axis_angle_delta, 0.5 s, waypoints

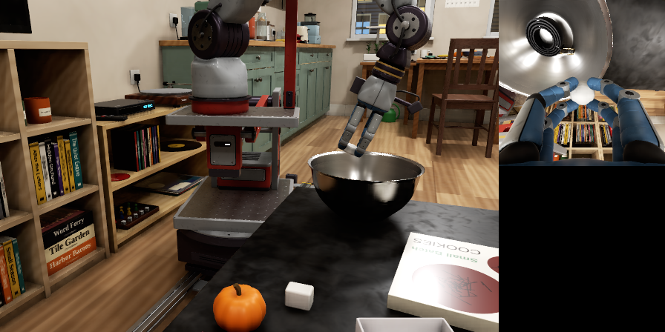R 579 335 634, -5 -36 -93, 99 -14 0, 12, tips 20 -12 145, 18 16 145, -18 14 145, -18 -13 145. Base. Camera 1446 229 827, -95 -13 -27, -13 99 0

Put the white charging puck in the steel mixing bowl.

position: -6.0 0.1 -2.9; rotation: -0.96 0.15 -0.25 7.1; gripper: 0.0; thumb: -0.3 2.0 -1.0; index: 0.5 -3.2 -1.9; middle: 0.5 -2.8 -1.5; ring: 0.5 2.9 -1.7
base: 0.0 0.0 0.0
